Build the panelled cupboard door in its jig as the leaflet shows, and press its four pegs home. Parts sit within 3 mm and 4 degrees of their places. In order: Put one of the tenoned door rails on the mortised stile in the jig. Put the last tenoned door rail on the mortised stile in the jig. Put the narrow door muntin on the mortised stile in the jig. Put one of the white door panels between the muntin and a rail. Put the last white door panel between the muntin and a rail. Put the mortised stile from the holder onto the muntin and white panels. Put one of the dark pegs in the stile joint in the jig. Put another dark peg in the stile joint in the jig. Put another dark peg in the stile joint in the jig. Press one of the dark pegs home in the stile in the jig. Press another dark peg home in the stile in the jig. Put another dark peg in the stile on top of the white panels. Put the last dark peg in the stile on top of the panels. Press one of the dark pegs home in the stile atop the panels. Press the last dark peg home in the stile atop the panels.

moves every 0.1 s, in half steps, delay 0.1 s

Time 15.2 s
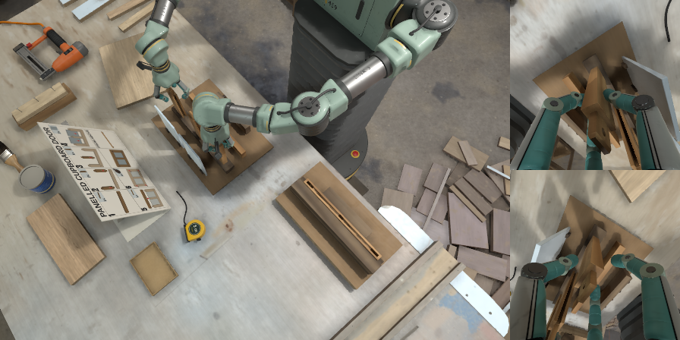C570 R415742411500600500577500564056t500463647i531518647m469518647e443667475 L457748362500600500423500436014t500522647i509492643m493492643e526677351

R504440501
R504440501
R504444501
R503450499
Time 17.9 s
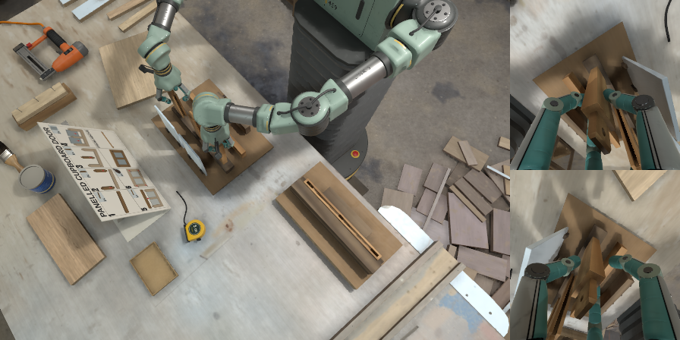C570 R415747411500600500577500564048t500468647i527516647m472516647e444670475 L457748362500600500423500436014t500522647i509492643m493492643e526677351

Rt500505500i495497500m504498500
Rt500505500i495497500m504498500
Rt500505500i495497500m504498500
Rt500505500i495497500m504498500
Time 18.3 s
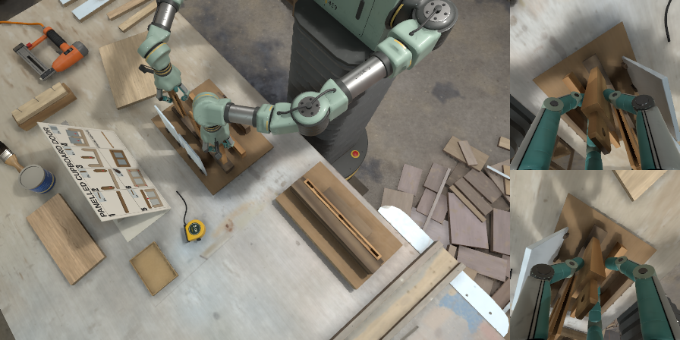C570 R415747411500600500577500564037t500474647i522513647m476514647e444670475 L457748362500600500423500436014t500522647i509492643m493492643e526677351

Rt500505500i495497500m504498500
Rt500506500i495497500m504498500
Rt500500499i499499500m504498500
Rt500499499i500499499m504497500
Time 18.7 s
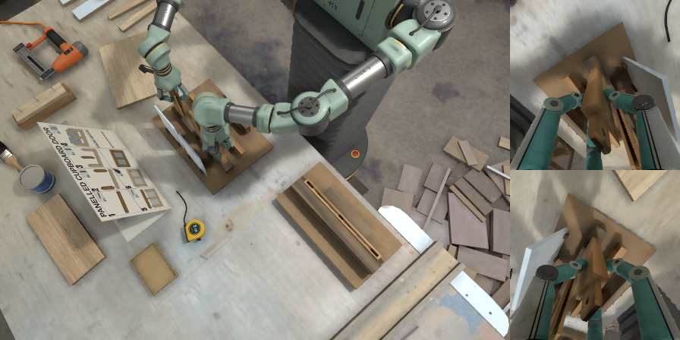C570 R415747411500600500577500564028t500478647i517511648m480512647e444670475 L457748362500600500423500436014t500522647i509492643m493492643e526677351

Rm505497500
Rm505497500
Rm505497500
Rt500505498i495497498m504497497
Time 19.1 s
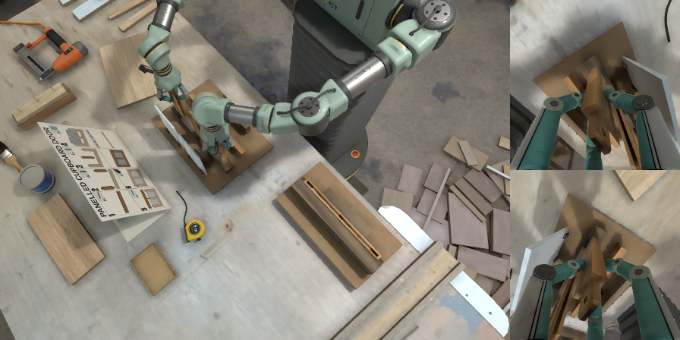C570 R415747411500600500577500564026t500476647i518510647m485510647e444670475 L457748362500600500423500436014t500522647i509492643m493492643e526677351

Rt500503499i497498499m501499498
Rt500499500i501500500m498501500
Rt500498500i503501500m496502501
Rt500497500i505502500m495502501
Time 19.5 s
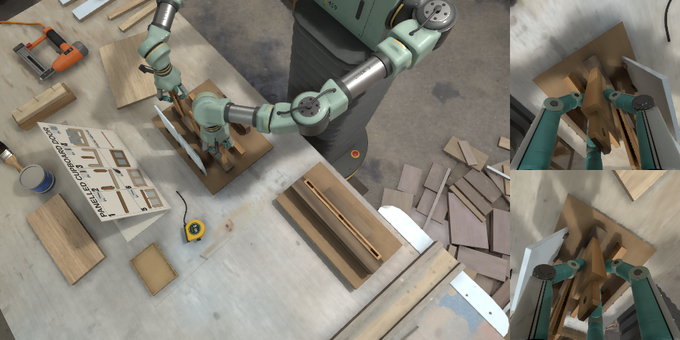C570 R415747411500600500577500564025t500475647i516510646m486510646e444670475 L457748362500600500423500436014t500522647i509492643m493492643e526677351

Rt500496500i505503500m495502500
Rt500492500i508505501m489506500
Rt500489500i511506501m487507500
Rt500493500
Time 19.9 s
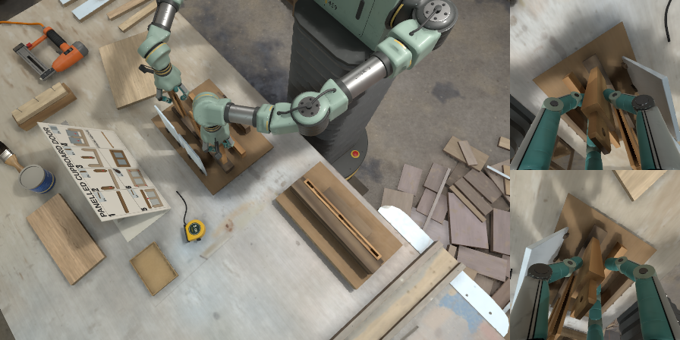C570 R415747411500600500577500564041t500469647i523514647m477514647e444670475 L457748362500600500423500436014t500522647i509492643m493492643e526677351

Rt500497500i506503500
hold
R504488501
R506474502
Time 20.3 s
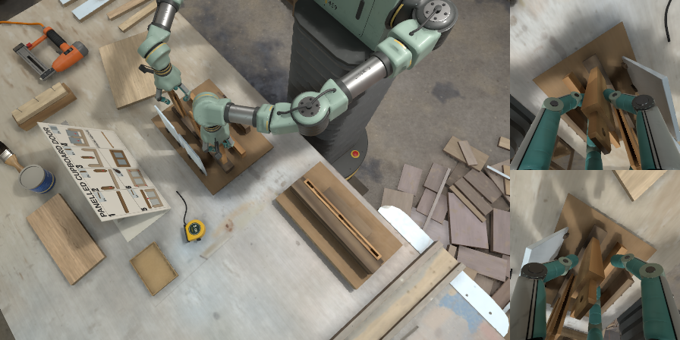C570 R415747411500600500577500564056t500463647i531518647m469518647e444670475 L457748362500600500423500436014t500522647i509492643m493492643e526677351

R506458500
R506446500
R504442499
R504438501
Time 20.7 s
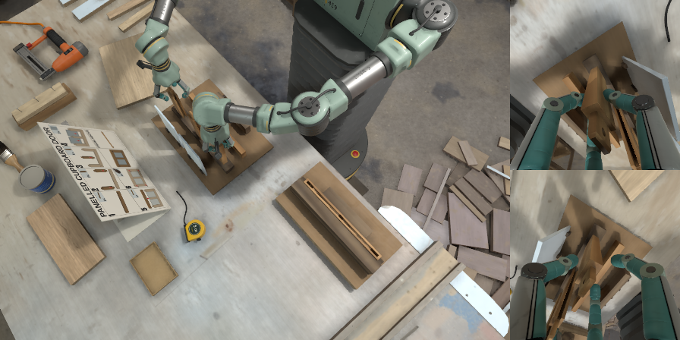C570 R415740411500600500577500564056t500464647i531518647m469518647e443667476 L457748362500600500423500436014t500522647i509492643m493492643e526677351

R504440499
R503440499
R503446499
R504450501
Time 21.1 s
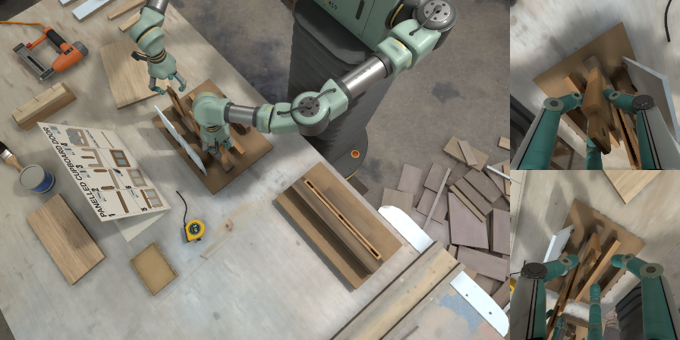C570 R415730411500600500577500564056t500464647i531518647m469518647e443661477 L457748362500600500423500436014t500522647i509492643m493492643e526677351

R503462503
R504476501
R504490501
hold
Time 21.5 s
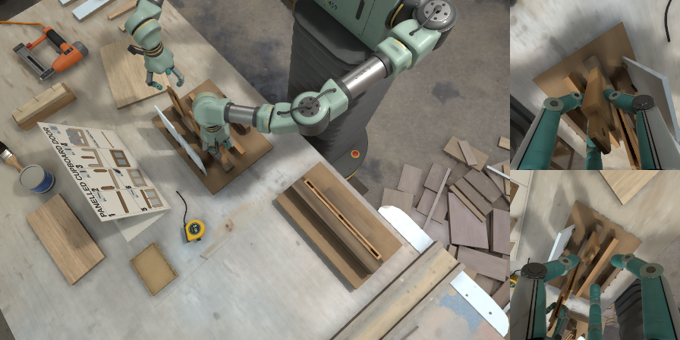C570 R415724412500600500577500564056t500464647i531518647m469518647e443657477 L457748362500600500423500436014t500522647i509492643m493492643e526677351

hold
R504514499
R503532497
R503554497
R504566495
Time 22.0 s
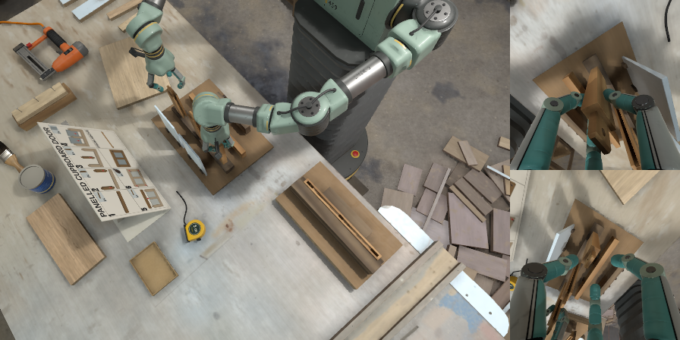C570 R415728411500600500577500564056t500464647i531518647m469518647e443658477 L457748362500600500423500436014t500522647i509492643m493492643e526677351

R505574497
R503576497
R502568501
R504556501
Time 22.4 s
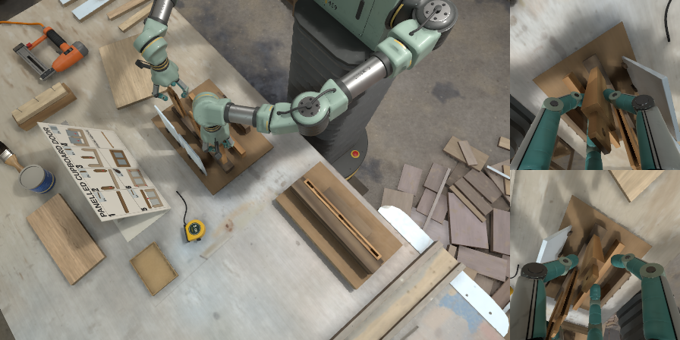C570 R415741411500600500577500564056t500464647i531518647m469518647e443666475 L457748362500600500423500436014t500522647i509492643m493492643e526677351

R504532501
hold
R504498501
hold
